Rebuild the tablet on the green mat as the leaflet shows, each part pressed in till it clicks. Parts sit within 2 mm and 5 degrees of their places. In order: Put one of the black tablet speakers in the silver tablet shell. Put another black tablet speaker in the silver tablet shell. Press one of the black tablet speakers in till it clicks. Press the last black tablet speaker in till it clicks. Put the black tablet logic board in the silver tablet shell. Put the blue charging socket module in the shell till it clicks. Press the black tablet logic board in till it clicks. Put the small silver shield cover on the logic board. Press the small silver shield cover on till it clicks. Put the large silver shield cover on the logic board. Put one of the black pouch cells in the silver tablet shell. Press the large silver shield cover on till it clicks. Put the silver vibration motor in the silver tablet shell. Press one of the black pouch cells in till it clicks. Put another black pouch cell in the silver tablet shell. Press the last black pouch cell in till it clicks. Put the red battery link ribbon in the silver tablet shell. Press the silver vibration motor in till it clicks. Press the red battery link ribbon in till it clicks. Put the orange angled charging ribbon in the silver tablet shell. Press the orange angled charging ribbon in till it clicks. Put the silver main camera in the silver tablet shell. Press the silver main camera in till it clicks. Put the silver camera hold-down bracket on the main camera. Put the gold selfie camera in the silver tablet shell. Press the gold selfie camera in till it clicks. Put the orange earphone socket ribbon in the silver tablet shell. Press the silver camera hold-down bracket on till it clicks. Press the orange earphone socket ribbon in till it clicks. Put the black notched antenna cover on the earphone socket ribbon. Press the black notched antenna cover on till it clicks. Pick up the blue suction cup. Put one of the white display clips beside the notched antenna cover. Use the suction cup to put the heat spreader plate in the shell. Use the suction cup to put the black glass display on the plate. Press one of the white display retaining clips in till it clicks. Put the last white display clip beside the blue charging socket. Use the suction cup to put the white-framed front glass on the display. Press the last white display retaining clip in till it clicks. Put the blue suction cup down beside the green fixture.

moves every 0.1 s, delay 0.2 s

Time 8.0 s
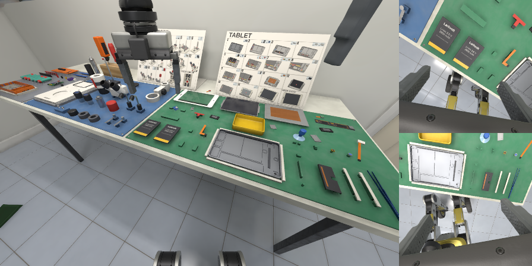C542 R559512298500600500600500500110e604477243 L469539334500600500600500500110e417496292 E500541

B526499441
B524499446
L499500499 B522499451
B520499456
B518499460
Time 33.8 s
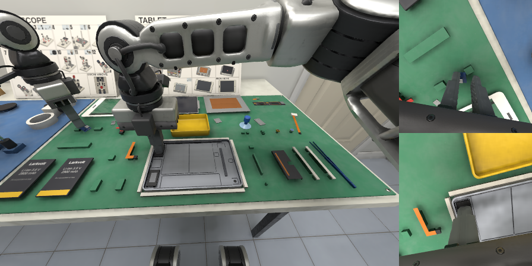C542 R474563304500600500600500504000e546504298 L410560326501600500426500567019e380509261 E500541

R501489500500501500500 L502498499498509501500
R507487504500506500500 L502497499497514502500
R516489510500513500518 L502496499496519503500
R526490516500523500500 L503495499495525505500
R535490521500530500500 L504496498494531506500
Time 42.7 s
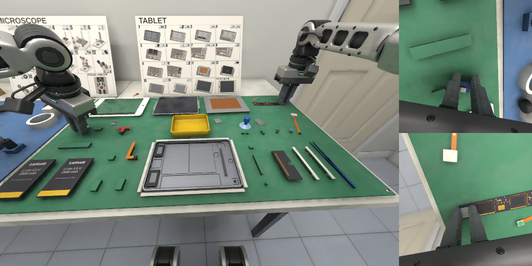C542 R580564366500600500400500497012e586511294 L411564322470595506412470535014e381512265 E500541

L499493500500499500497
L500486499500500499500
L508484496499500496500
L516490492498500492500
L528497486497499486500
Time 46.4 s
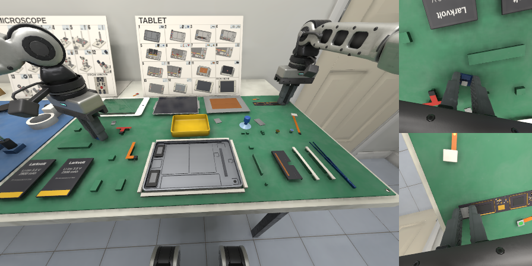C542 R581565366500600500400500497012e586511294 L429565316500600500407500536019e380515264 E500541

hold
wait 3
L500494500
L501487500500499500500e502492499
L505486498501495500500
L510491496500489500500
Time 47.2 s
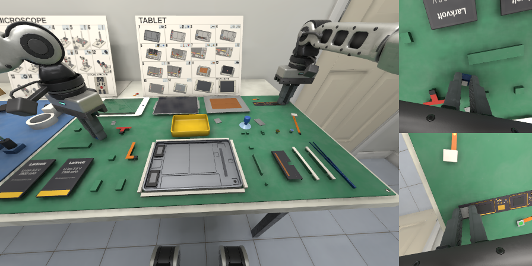C542 R581564366500600500400500498012e586511294 L429562316500600500407500536014e380513264 E500541

L516494493500480500500
L521495490500473500500
L525497487500468500500
L528498487500465500500e510486508
L529499486500464500500
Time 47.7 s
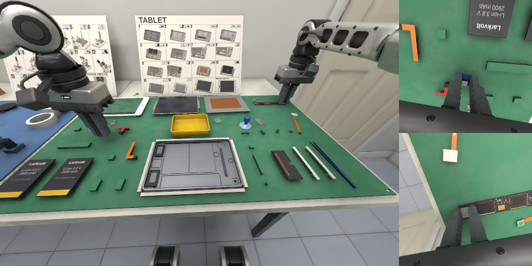C542 R581564366500600500400500497012e586511294 L437559313500600501400500504014e382510265 E500541

L528499486500464500500
L528500486499463499500
L529500486500463499500e515484509
L529501486500463500500e517482509
L529501486500463500500e519482509
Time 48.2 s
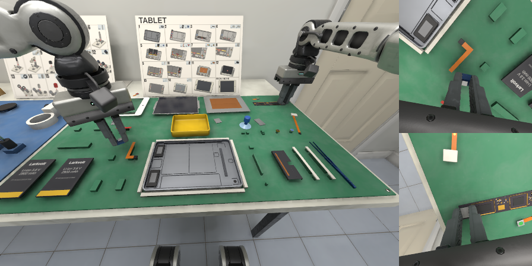C542 R581564366500600500400500497012e586511294 L453558304500600500423500436014e389502271 E500541

L528501486499463499500e520483509
L528500486500464499500
L527504487500466500500
L525507488500469500500
L518507491500476500500e518489505
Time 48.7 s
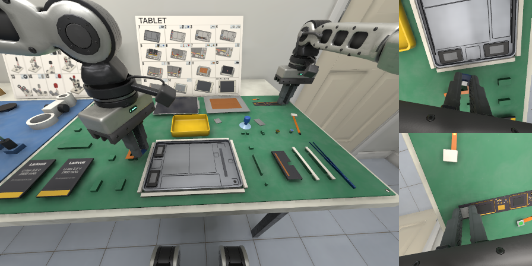C542 R581565366500600500400500497012e586511294 L468559297499600500478500402014e400493276 E500541

L512506494500483499500e512492502
L506504498
L502501500
hold
L500500500500500500500
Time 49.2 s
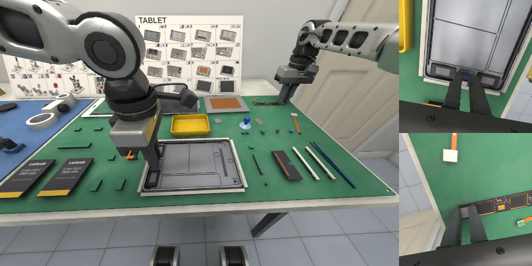C542 R581564366500600500400500497012e586511294 L474562294500600500504500400014e406489278 E500541

L500500500
hold
L500503500500499500500
L500506500
L500506500
L500504500
L500503500
hold
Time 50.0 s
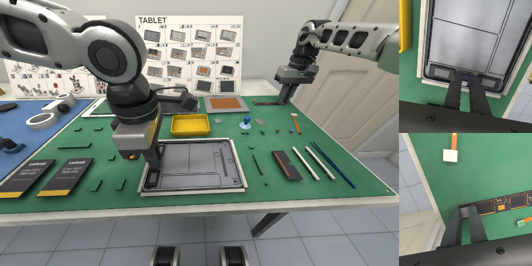C542 R581564366500600500400500497012e586511294 L474564294500600500505500400014e406490278 E500541

hold
L500502500
L500504500
L500508500
L500512500
L500513500499500500500
L499512500
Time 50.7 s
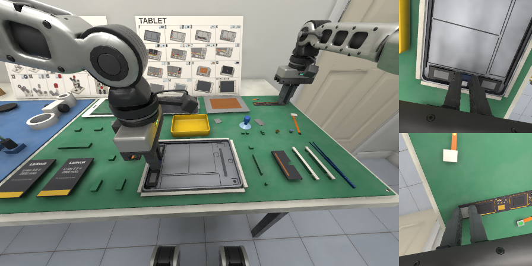C542 R581565366500600500400500497012e586511294 L474564295500600501505501400014e406490279 E500541

L499508500
L499504500
L499503500
hold
hold
L500501500
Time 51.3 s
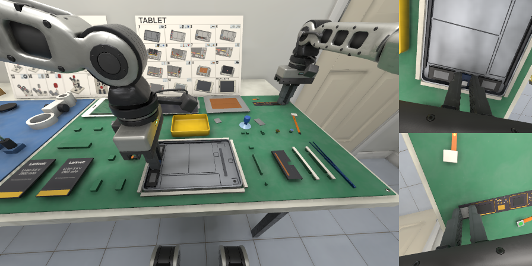C542 R581564366500600500400500497012e586511294 L474564294500600500505500400014e406491279 E500541

L500500500
hold
L500500500500499500503
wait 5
R500494500 L500494500
R499487499 L500488501500499500500e500494495
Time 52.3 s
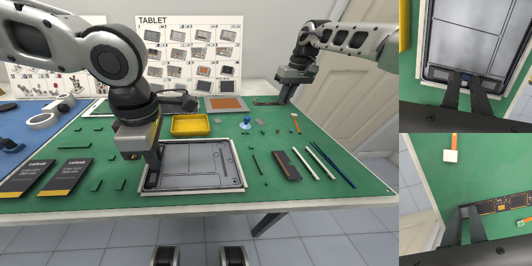C542 R581564366500600500400500497012e586511294 L474564294500600500506500400017e406490279 E500541

R494484493 L501486509500498500500e502494497
R487487485 L502488518500497500512e505497501
R478491475e519479480 L503488530500494500500e508500506
R469491466 L504485540500492500500e512500509
R464489459500500500500 L505484548500491500500e517501512
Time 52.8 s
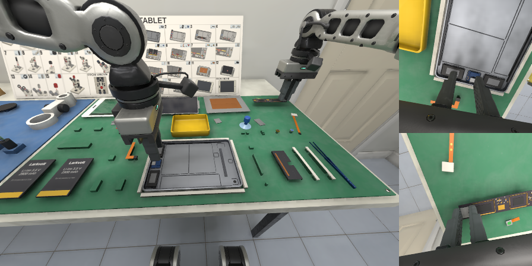C542 R575558359500600500400500497012e590505289 L475558302500600500511500401029e408489279 E500541

R462489456 L505485551500490500500e521502513
R461490455 L505486552501490500500e524503515
R460493455 L505488549501491500500e525504515
R460496455 L504492539501493500500e521504513
R459499454 L503496527501495500500e516504509
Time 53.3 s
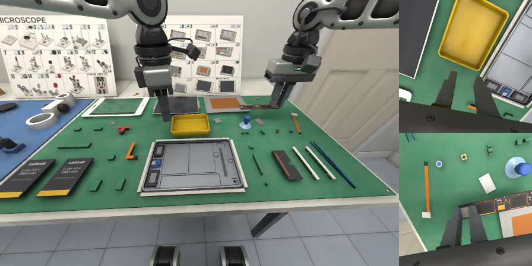C542 R555553337501600501400501497012e597495278 L477550328500600499528499404029e419490286 E500541

R458500454499499501500 L501498514501497500500
R458502454 L500500504
R459503454
R459505454e483484500
R459507455e477482502
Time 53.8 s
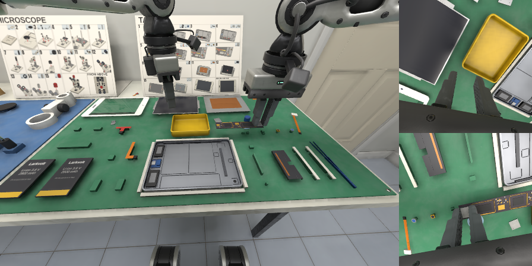C542 R534554312501600501400501497012e594488275 L478548335500600500533500406029e423491288 E500541

R459509455
R461510456
R463511459
R471510469
R480509479500499501500
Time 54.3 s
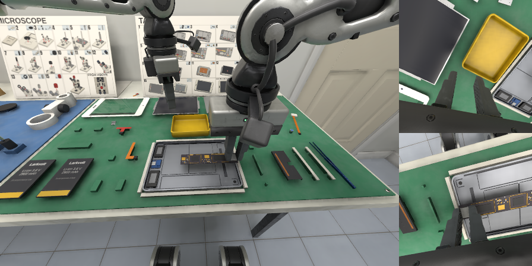C542 R513559289501600500400501497012e580480276 L478549335500600500533500406029e423491288 E500541

R490505490
R496501497
R499500500
hold
hold
R499504501
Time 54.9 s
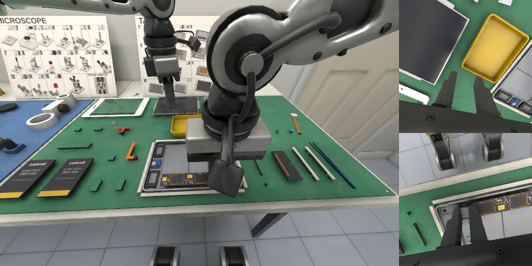C542 R508561283500600501400500496012e575478277 L478549335500600500533500406029e423491288 E500541

R497507502
R497507502500500499500
R499505501
hold
hold
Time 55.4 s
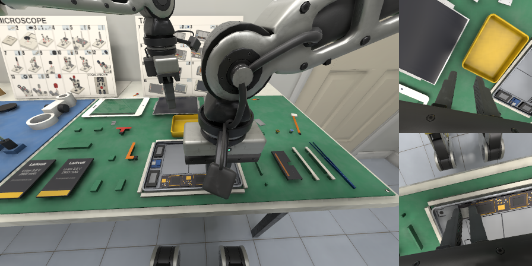C542 R507564284501600500400501496012e572479279 L478549335500600500533500406029e423491288 E500541

hold
R500500500501500500504
hold
R500499500500500500500 L495500500
R500496500499500500500 L486500499
